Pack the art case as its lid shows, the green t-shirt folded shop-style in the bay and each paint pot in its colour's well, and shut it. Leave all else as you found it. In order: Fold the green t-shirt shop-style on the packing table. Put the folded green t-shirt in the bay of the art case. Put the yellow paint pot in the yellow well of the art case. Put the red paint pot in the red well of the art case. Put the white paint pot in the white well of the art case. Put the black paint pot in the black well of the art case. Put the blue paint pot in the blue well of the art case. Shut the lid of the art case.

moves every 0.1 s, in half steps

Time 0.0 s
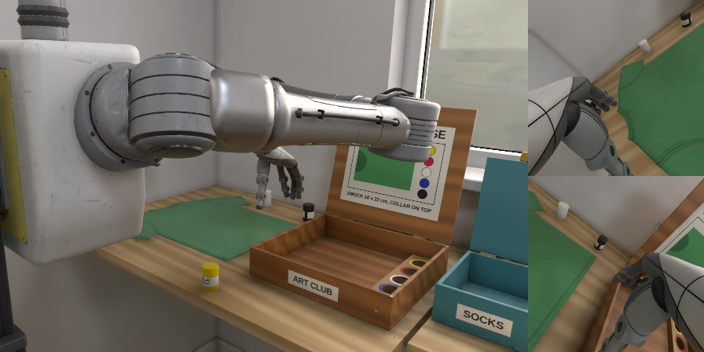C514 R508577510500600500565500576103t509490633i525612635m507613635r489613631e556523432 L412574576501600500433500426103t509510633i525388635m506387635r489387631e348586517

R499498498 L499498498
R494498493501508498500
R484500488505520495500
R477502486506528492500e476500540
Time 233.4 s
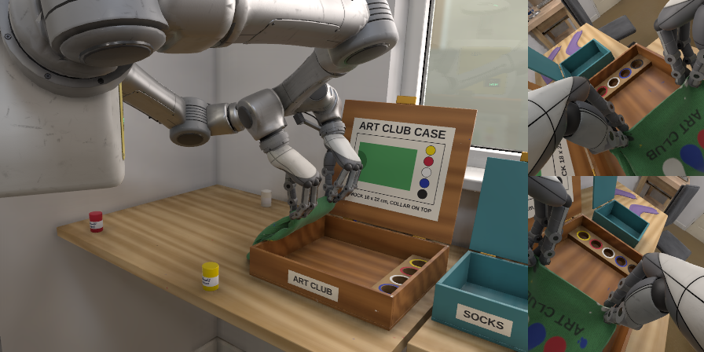C514 R521577485497598519583513446001t516539636i525555636m507555637r489551632e532484423 L543577510480598501439487578000t516461636i526445636m507444638r489448632e453536534

R531530471t502519494 L531530471502500499500t502481494
R531528469502500499500t502519494 L531528471t502481494
R529528469t502519494 L531526471t502481494
R529526469502500499500t502519494 L529526471501500498500t502481494
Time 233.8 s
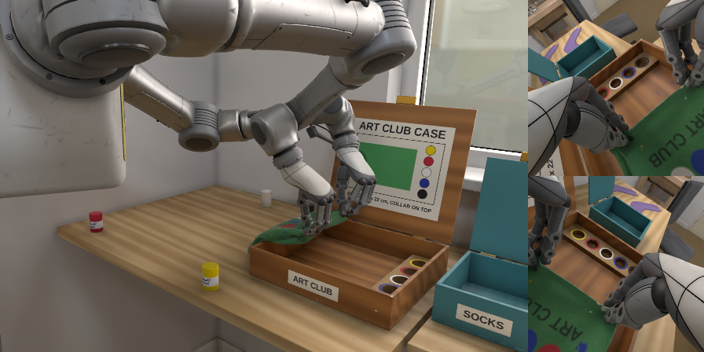C514 R528584479497598521583514446001t516539636i525555636m507555637r489551632e536487418 L551584504480598502439486578000t516461636i526445636m507444638r489448632e460537528

R531526471t502519494 L529526471504500499500t502481494
R530524473502500501500t502519494 L533524468t502481494
R532524472t502519494 L533522470t502481494
R533524470t502519494 L531524471t502481494
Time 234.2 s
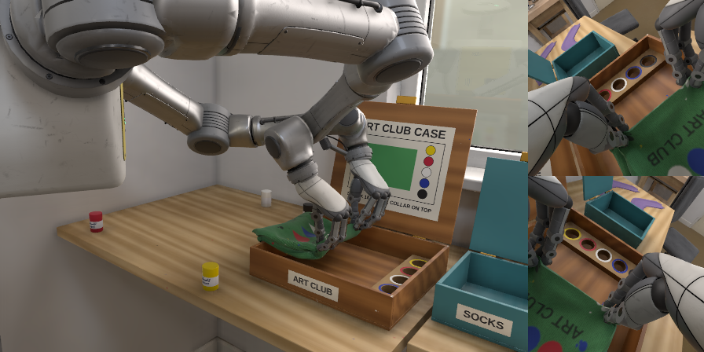C514 R535590474497598522583515446001t516539636i525555636m507555637r489551632e540489412 L558590498480598503439485577000t516461636i526445636m507444638r489448632e467538522

R533522468501500502500t502519494 L531524471504500499500t502481494
R531520469t502519494 L531522469t502481494
R533522468502500501500t502519494 L533520468504500499500t502481494
R533520468502500501500t502519494 L534518472t502481494
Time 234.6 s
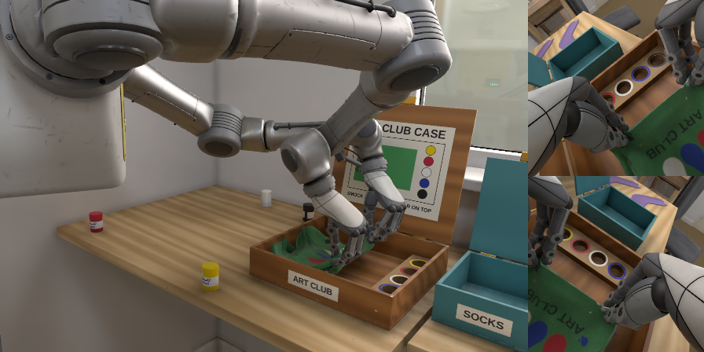C514 R542595468495597523583516446001t516539636i525555636m507555637r489551632e544492406 L565596492479598505439483577000t516461636i526445636m507444638r489448632e474538514

R533518468502500501500t502519494 L533518470504502501500t502481494
R527516472502498501500t502519494 L529516471t502481494
R516508483t502519494 L516508481t502481494
R504500493501500502500t502519494 Lt502481494
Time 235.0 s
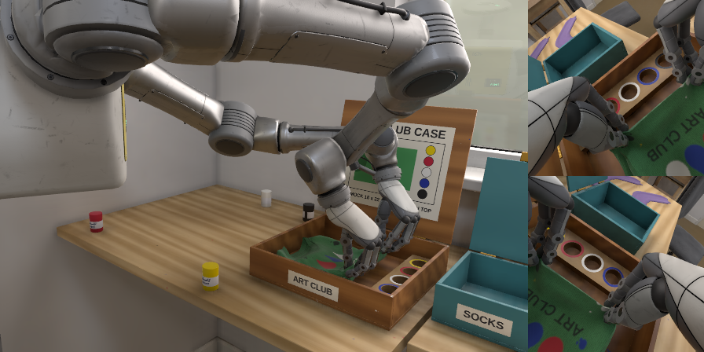C514 R547598463494597524583518447001t516539636i525555636m507555637r489551632e547493400 L571599488478597507440481577000t516461636i526445636m507444638r489448632e481535507

Rt502519494 Lt502481494
Rt502519494 Lt502481494
Rt502519494 Lt502481494
Rt502519494 Lt502481494
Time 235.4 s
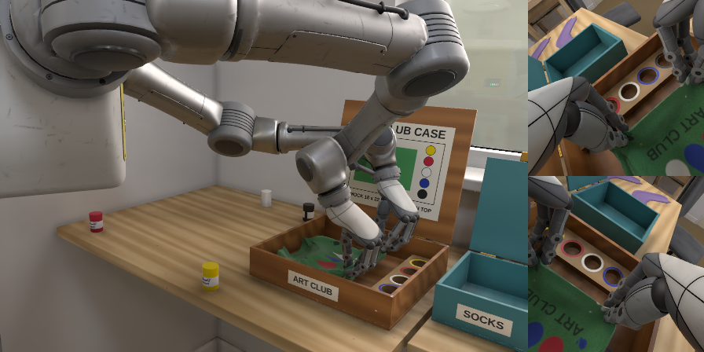C514 R547598463494597524583519447001t516539636i525555636m507555637r489551632e547493400 L570599488479598507439482577000t516461636i526445636m507444638r489448632e481535507

R498498499t502519494 L498498499t502481494
R496498499t502519494 L496498501t502481494
R496498499t502519494 Lt502481494
Rt502519494 L496496499t502481494
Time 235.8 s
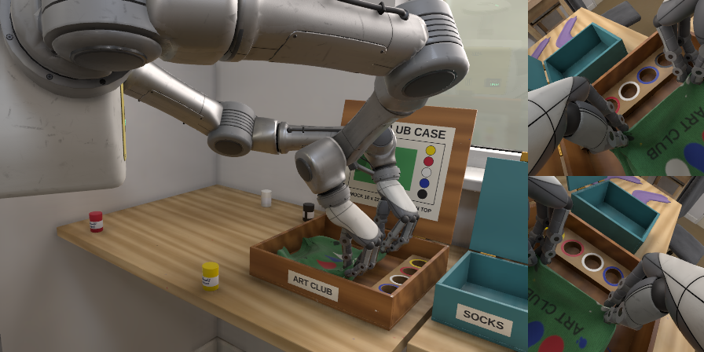C514 R547598464494597524583519447001t516539636i525555636m507555637r489551632e547493400 L570599489479598507439482577000t516461636i526445636m507444638r489448632e481536507

Rt502519494 Lt502481494
Rt502519494 Lt502481494
R501500496t502519494 L503500495t502481494
R507504490t502519494 L508502492502500501500t502481494
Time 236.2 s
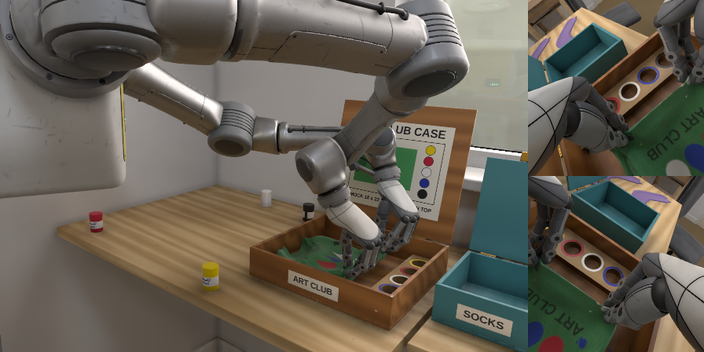C514 R547599463494597524583519447001t516539636i525555636m507555637r489551632e547493400 L571599488479597507439481577000t516461636i526445636m507444638r489448632e481535507

R511506487502500501500t502519494 L509504489t502481494
R511506487503500503500t502519494 L509502487504500501500t502481494
R511506487t502519494 L509504487t502481494
R511504487501500502500t502519494 L509506487502500501500t502481494
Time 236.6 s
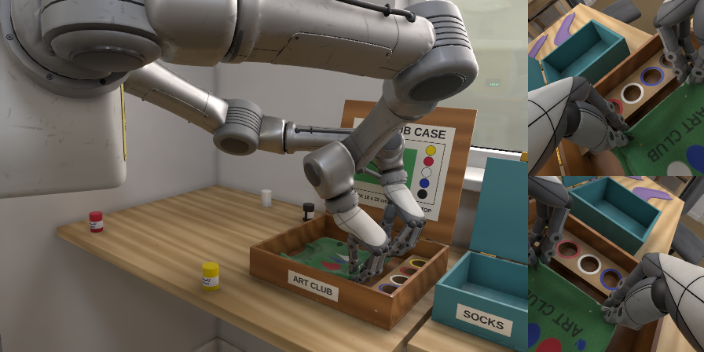C514 R550600461492596525582521447001t516539636i525555636m507555637r489551632e548494397 L573601486477597509440479577000t516461636i526445636m507444638r489448632e485534503

R508502492t502519494 L506504490502500501500t502481494
R503500495t502519494 Lt502481494
Rt502519494 Lt502481494
Rt502519494 Lt502481494
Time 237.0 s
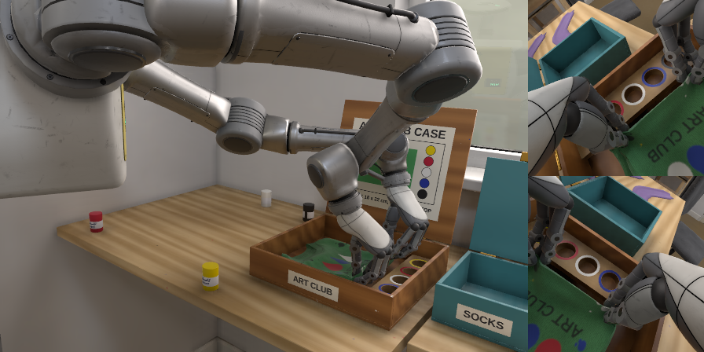C514 R551601460491596525582521447001t516539636i525555636m507555637r489551632e549494395 L574601485477597510440478577000t516461636i526445636m507444638r489448632e487533500

Rt502519494 L496498499t502481494
Rt502517495i499493498m500495497r500502500 Lt502484495i498506498m500506496r500499500
R499498498t500506497i500503500m500505498r500509500 L497496497t500495497i499496500m500496498r500491501
R499496498t499492498i500515501m500515499r500520501 L497494497t499508498i500486501m500485499r500477502
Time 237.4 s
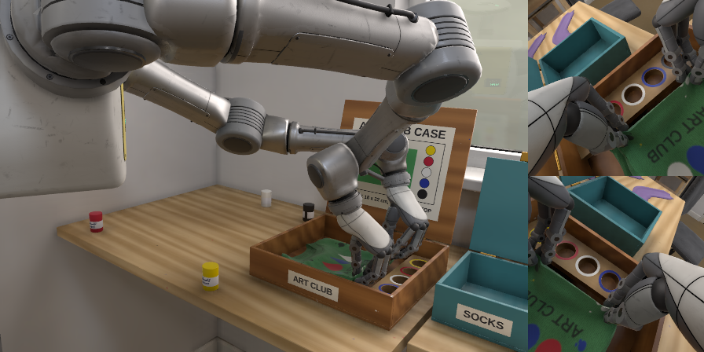C514 R551601460491596525582521447002t516539636i525556636m507559636r489556631e549494395 L574601485477597510440478577002t517460635i525444636m507441637r489443632e487533500

R499494496t498486498i500520501m499518499r500522501 L498494499t498515499i501478501m499483499r500477500
R499492498t497484499i499520499m500515499r500513499 L498492499t497517499i499480498m499486499
R499490498t499491500i500511498m500509500r500508499 L499488496t499509500i499489498m500491499r500494498
R500488500 L497486497498500499500
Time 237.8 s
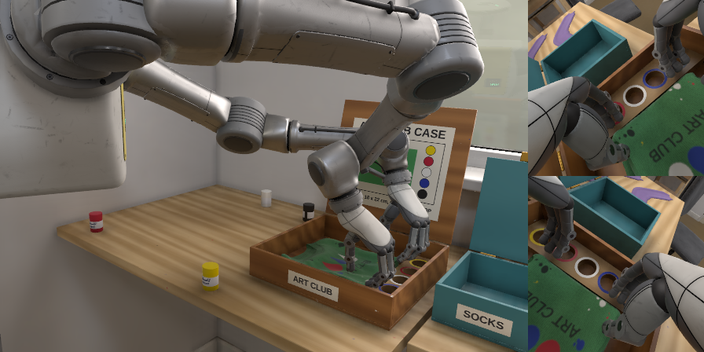C514 R551599460492596525582521447036t514524634i525577636m507576635r489575631e549493395 L575600485477597509440478577036t514476634i525423635m506424635r489423631e487532500

R498486501499500498500i500500499m500501500 L497484497m500498500
R498486501 L495486497i500501500
hold
L496496499
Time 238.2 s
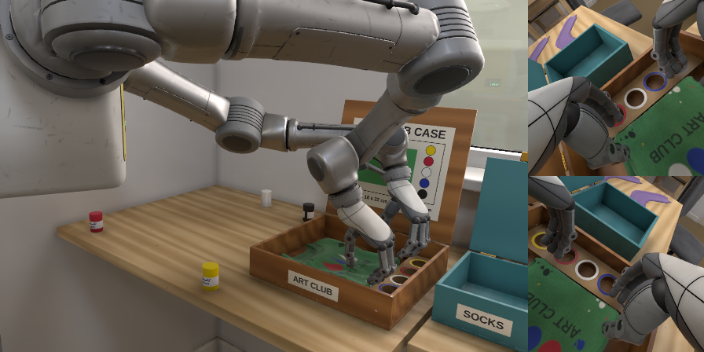C514 R551597460492597525583520447036t514524634i525577635m507576635r489577631e549492395 L575598485478597509440479577036t514476634i525424635m506423635r489423631e486532502

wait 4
L495498497
hold
hold
hold
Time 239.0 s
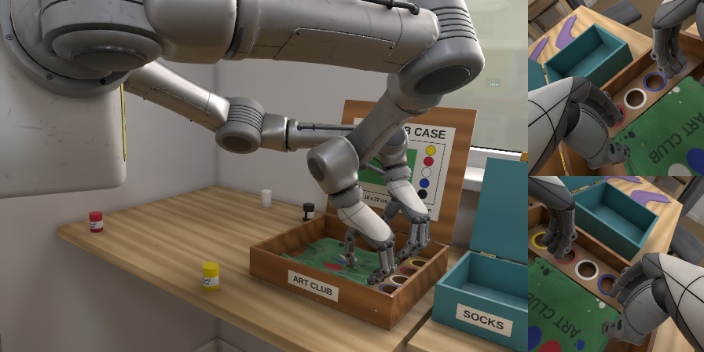C514 R551597460492597525582520447036t514524634i525577635m507576635r489577631e549492395 L574598484477597509440479577036t514476634i525424635m506423635r489423631e486532502

R498460486498498499500t500497500i500503500m500504500r500504500 L489470505498496492500t500503500i500497500m500497500r500497500
R497424474496494499500t499494500i500507500m500507500r500507500 L480444510496490485500t499506500i500493500m500494500r500493500
R494422472495488497500r500507500 L473442514495488483500t499507500i500492500m500493500r500492500
R492442473495482497500 L471454514496490485500
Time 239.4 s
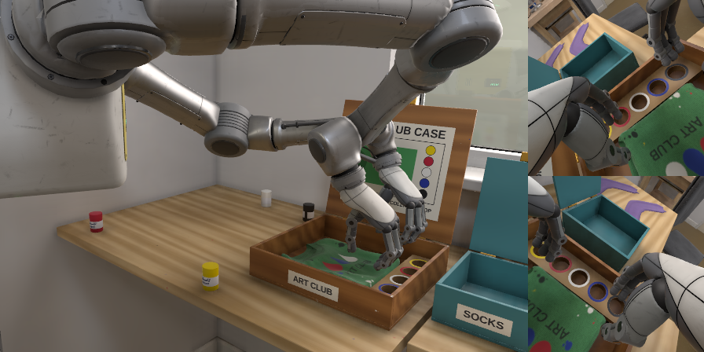C514 R551586456492597522585518451046t513520634i525583635m507582635r489583631e551482391 L572589486486599506434486574046t513480634i525418635m506418635r489417631e477537511

R494456471493476498500 L465464516497492488500
R496466470493470496500 L460470520497492490500
R494470472495468495500 L455472523497492490500
R491474474495468495500 L449472527495492491500
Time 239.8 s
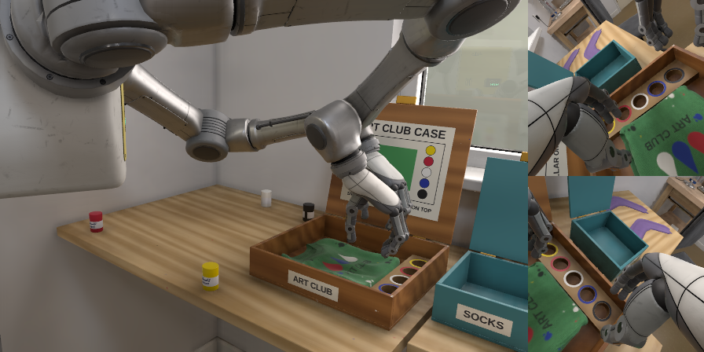C514 R550578450491598517594514469049t513518634i525584635m507583635r489584631e552473385 L565583491495600503428494569051t513483634i525415635m506416635r489415631e465542520

R489476476493468496500 L443476526495492491500
R490480478493468496500 L441480527497494490500
R491486482495468495500 L440484529497494490500
R492490486495468495500 L437486528498492492500
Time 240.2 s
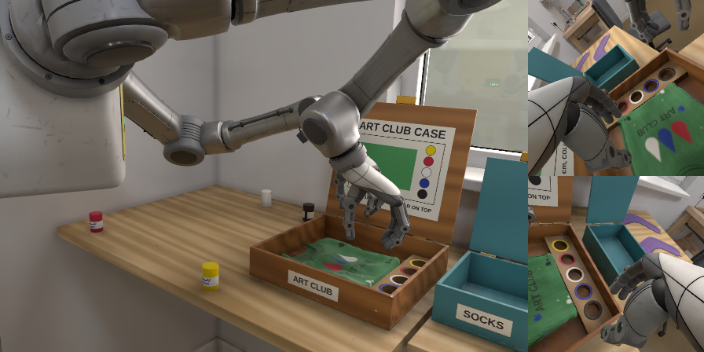C514 R548574445492599510599509493049t513518634i525584635m507583635r489584631e553467381 L553578497503600501425501566051t513483634i525415635m506416635r489415631e449547528

R493490491496468495500 L437488526498492492500
R492492492496468495500 L437490522497494490500
R492494492499468496500 L438492517498494492500
R493492491499468496500 L441494512498492494500
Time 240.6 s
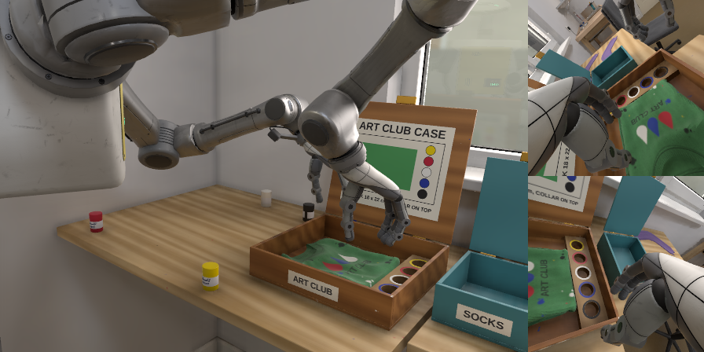C514 R547573443494600505598505517049t513518634i525584635m507583635r489584631e553464378 L540576502510600500421508561051t513483634i525415635m506416635r489415631e433550533

R495492491499466496500 L443496510498492494500
R493494491498466494500 L442496508498494494500
R493496491498468494500 L441496504498494494500
R494496493499468496500 L438498501498494494500
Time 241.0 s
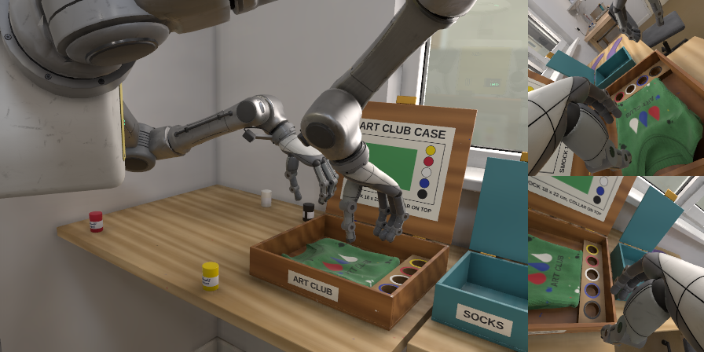C514 R547572442497600503591502541049t513518634i525584635m507583635r489584631e553460375 L527575504515599500418512557051t513483634i525415635m506416635r489415631e417553534

R495494495499468496500 L437500497498494494500
R495494495499468496500 L436500495498494494500
R497498497499468496500e495486491 L436498493498492494500
R497500497501470496500e496488495 L438498492498494494500
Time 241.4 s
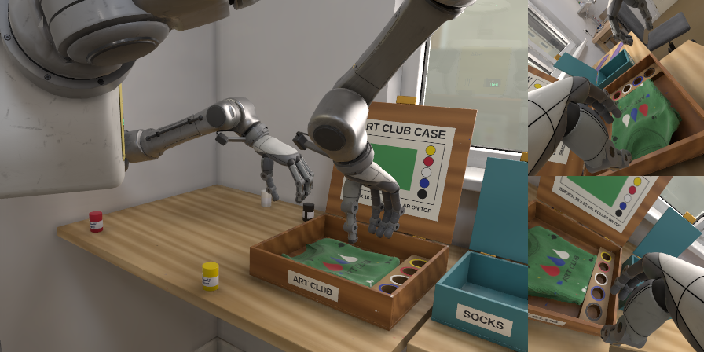C514 R546571441499600501578500562049t513518634i525584635m507583635r489584631e552458372 L514575503520598499416517552051t513483634i525415635m506416635r489415631e401555532

R497498497499482498500e499494496 L461498494499496496500
Re499500498 L486498496
R501500498500500500500
hold
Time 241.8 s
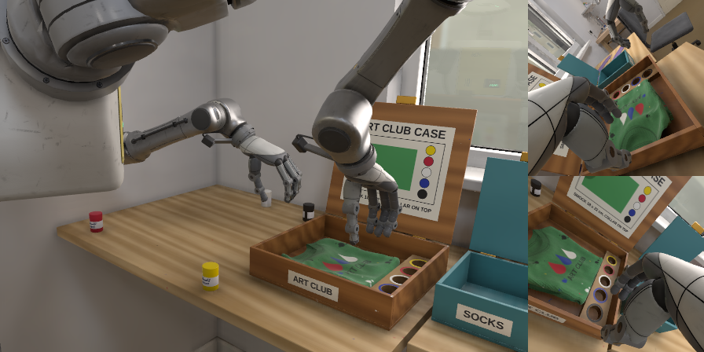C514 R546571441500600500573500569049t513518634i525584635m507583635r489584631e552457371 L509575503522598499416519550051t513483634i525415635m506416635r489415631e395556531

hold
hold
R495498497
hold
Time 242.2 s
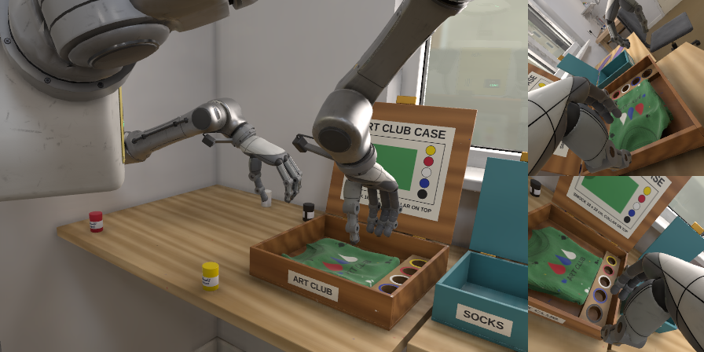C514 R546571441500600500573499569049t513518634i525584635m507583635r489584631e552457371 L509575503522598499416519550051t513483634i525415635m506416635r489415631e395556531

hold
hold
L513498496499488502500t500503500i500498500m500497500r500498500
L528498496499476504500t499506500i500494500m500494500r500494500
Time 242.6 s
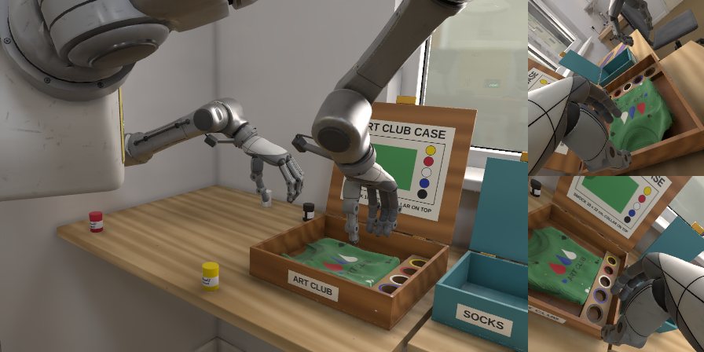C514 R546571441500600500573500568049t513518634i525584635m507583635r489584631e552457371 L511575503520598500413518545053t513484634i525414635m506414635r489414631e396557530

L534498497500472506500t499509500i500491500m500491500r500491500
L534500497500472506500t498510500i500489500m500490500r500490500
L533502499499472504500t498511500i500489500m500489500r500489500
L533502499499472504500t498511499i500489500m500489500r500489500
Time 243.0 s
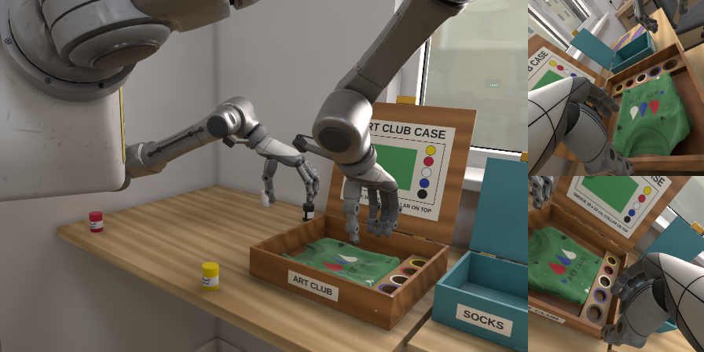C514 R546571441500600500573500568049t513518634i525584635m507583635r489584631e552457371 L519576503516599502404515525079t511496634i525401635m506401635r489401631e406563525

L533502499500472506500t498511499i500490500m500489500r500489500
L534502501500472506500t499508500i500492500m500492500r500492500
L534502501500472506500t499505500i500496500
L532502502500472506500
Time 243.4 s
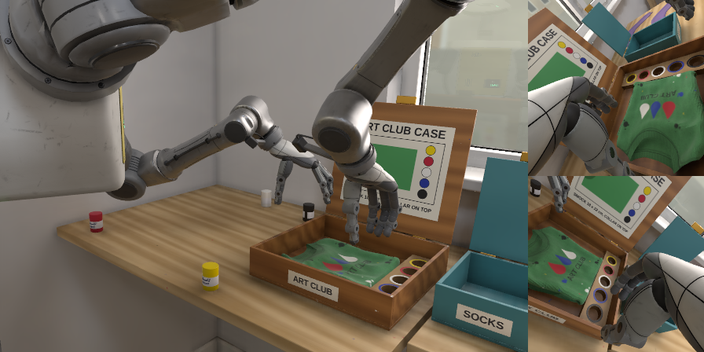C514 R546571441500600500573500568049t513518634i525584635m507583635r489584631e552457371 L527577504510599503401510504098t509506634i525391635m506392635r489391631e417567520

L531504500499472504500
L531504500499472504500
L529504500500472506500
L529506500500472506500
